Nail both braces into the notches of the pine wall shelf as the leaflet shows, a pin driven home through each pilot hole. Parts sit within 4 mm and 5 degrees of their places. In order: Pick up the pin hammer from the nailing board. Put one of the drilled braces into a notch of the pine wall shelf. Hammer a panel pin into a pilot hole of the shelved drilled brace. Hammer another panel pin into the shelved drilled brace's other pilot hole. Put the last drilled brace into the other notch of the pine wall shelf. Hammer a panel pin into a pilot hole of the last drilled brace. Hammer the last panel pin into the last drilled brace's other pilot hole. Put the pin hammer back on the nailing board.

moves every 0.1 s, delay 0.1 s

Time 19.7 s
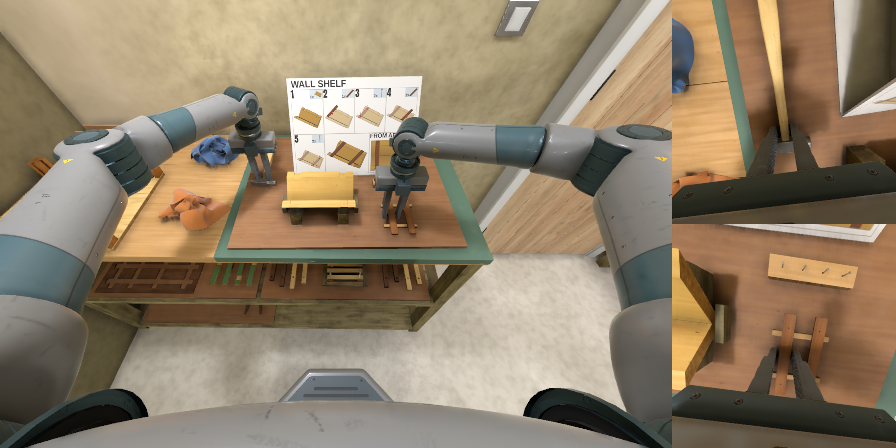C552 R543646370501600500600499500029e614561327 L439646411500600501600500503025e403567334 E500552

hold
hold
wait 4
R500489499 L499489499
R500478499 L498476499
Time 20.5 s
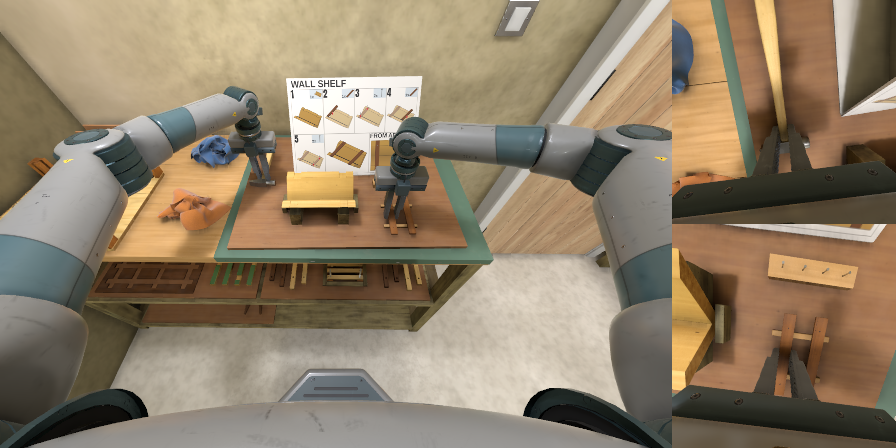C552 R543645370501600500600499500019e614561327 L439646411500600500600500502015e403567333 E500552

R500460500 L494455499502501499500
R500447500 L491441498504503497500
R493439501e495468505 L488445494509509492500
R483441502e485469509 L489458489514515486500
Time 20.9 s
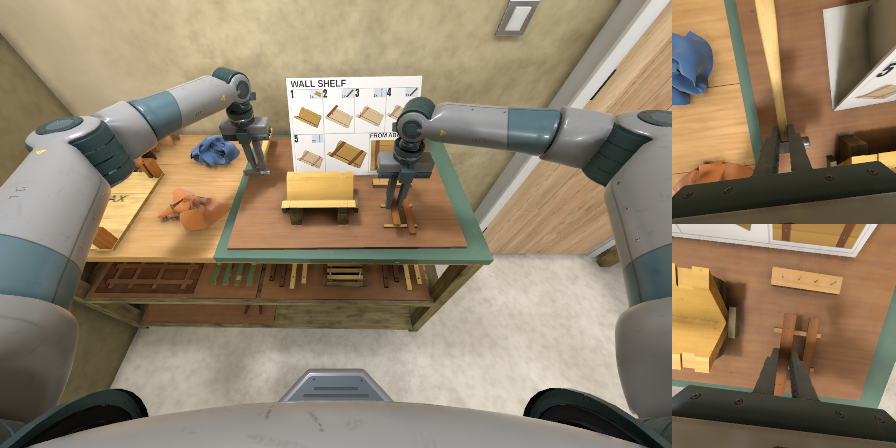C552 R543632371500600501600500500020e615556327 L437632411502600503600498500015e398561332 E500552

R464455505e468476517 L490474485518520482500
R448471507e455485522 L491481483520521480500
R437487508 L492484483521522480500
R433496509500499500500 L493484483521522479500
